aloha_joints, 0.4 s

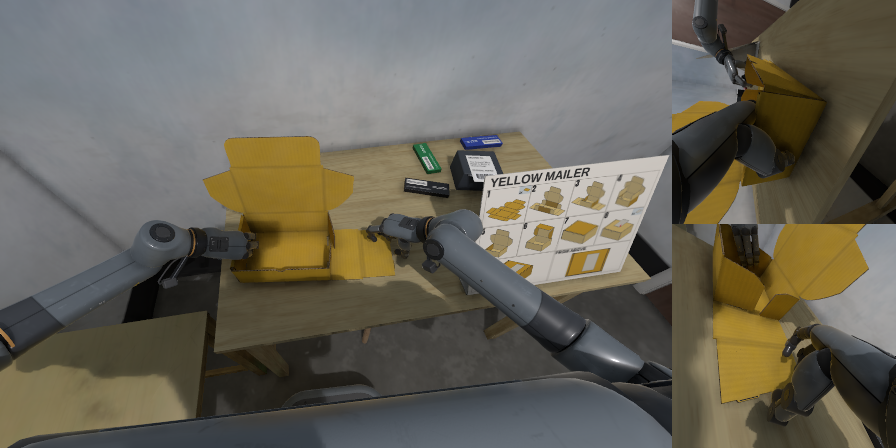R joints -1 45 -27 112 52 -42 -19, 496 -181 22, 12 12 -99, 67 72 17, 33, tips 17 12 110, 27 80 112, 6 44 75, -13 40 67. L joints 19 63 -52 89 -59 31 52, 522 196 30, 57 -10 -82, 17 98 0, 3, tips 17 -35 123, 24 -55 125, 6 -54 124, -13 -52 121. Torso joints 698. Base. Head -6 54. Camera 122 -8 663, 58 -6 -81, -10 -100 0
[0.336, 1.108, -0.901, 1.547, -1.028, 0.545, 0.900, 0.03, 0.017, -0.035, 0.123, 0.024, -0.055, 0.125, 0.006, -0.054, 0.124, -0.013, -0.052, 0.121, -0.014, 0.786, -0.476, 1.962, 0.907, -0.741, -0.327, 0.35, 0.017, 0.012, 0.110, 0.027, 0.080, 0.112, 0.006, 0.044, 0.075, -0.013, 0.040, 0.067, 0.698, 0.000, 0.000, 0.000, -0.100, 0.949]

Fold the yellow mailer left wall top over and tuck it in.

[0.332, 1.098, -0.900, 1.534, -1.024, 0.547, 0.888, 0.00, 0.022, -0.070, 0.106, 0.022, -0.032, 0.114, 0.006, -0.046, 0.120, -0.012, -0.045, 0.117, 0.007, 0.787, -0.474, 1.921, 0.935, -0.735, -0.344, 0.35, 0.017, 0.013, 0.111, 0.027, 0.080, 0.112, 0.006, 0.044, 0.074, -0.013, 0.040, 0.067, 0.698, 0.000, 0.000, 0.000, -0.099, 0.949]
